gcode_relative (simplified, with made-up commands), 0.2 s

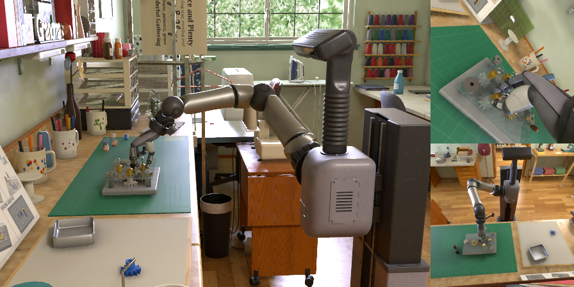R 565 -266 74, 0 0 -100, 100 0 0, 9, tips 13 27 104, 20 47 105, 6 49 105, -8 34 50. Base. Camera 428 1211 496, -6 -97 -23, -100 6 0

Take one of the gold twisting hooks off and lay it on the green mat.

G91 G1 X-0.3 Y0.7 Z11.7 A0.0 B0.0 C0.0 S0.0
M100 (ring) 0.0 0.5 -1.4
